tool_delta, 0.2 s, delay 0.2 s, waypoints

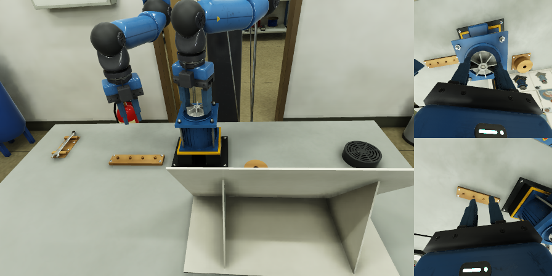R -246 389 596, 0 100 0, 91 0 41, 28. L -50 351 576, 0 100 -1, 91 0 -42, 54. Camera 525, -4 63 78, 100 6 0

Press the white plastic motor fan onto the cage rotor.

R499499500500500500500 L500500504500501500495
